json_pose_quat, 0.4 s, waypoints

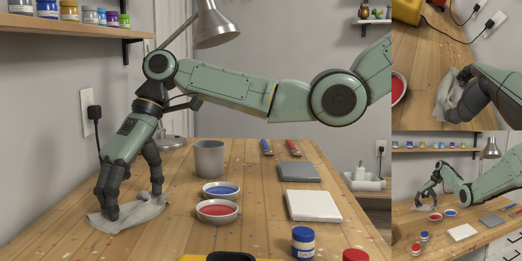R 769 20 24, -7 -10 -99, 57 82 -12, 87, tips 19 7 149, 30 122 147, 8 104 149, -13 48 80. Camera 553 705 313, 14 -97 -21, -99 -14 -2
{"arm": {"position": [0.769, 0.020, 0.024], "rotation": [0.016, -0.298, -0.953, 0.059], "gripper": 0.087, "thumb": [0.019, 0.007, 0.149], "index": [0.030, 0.122, 0.147], "middle": [0.008, 0.104, 0.149], "ring": [-0.013, 0.048, 0.080]}}

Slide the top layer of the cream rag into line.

{"arm": {"position": [0.765, 0.015, 0.021], "rotation": [0.015, -0.300, -0.953, 0.052], "gripper": 0.082, "thumb": [0.020, 0.009, 0.149], "index": [0.031, 0.109, 0.150], "middle": [0.008, 0.110, 0.149], "ring": [-0.014, 0.048, 0.080]}}
